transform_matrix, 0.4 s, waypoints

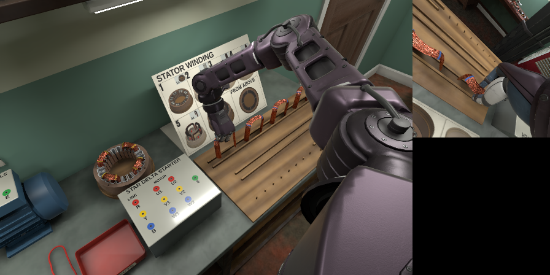R 359 -429 94, 17 -9 -98, -88 43 -19, 3, tips 13 24 105, 14 43 105, 6 37 58, -8 35 51, -18 33 47. Base. Camera 161 58 674, 32 -59 -74, -90 -43 -4
matrix: -0.442 -0.881 0.168 0.359 -0.897 0.433 -0.089 -0.429 0.006 -0.190 -0.982 0.094; gripper: 0.003; thumb: 0.013 0.024 0.105; index: 0.014 0.043 0.105; middle: 0.006 0.037 0.058; ring: -0.008 0.035 0.051; little: -0.018 0.033 0.047
base: 0.000 0.000 0.000

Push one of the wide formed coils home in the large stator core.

matrix: -0.441 -0.882 0.167 0.359 -0.897 0.432 -0.089 -0.430 0.007 -0.189 -0.982 0.108; gripper: 0.000; thumb: 0.013 0.032 0.103; index: 0.015 0.041 0.104; middle: 0.006 0.037 0.059; little: -0.018 0.033 0.048
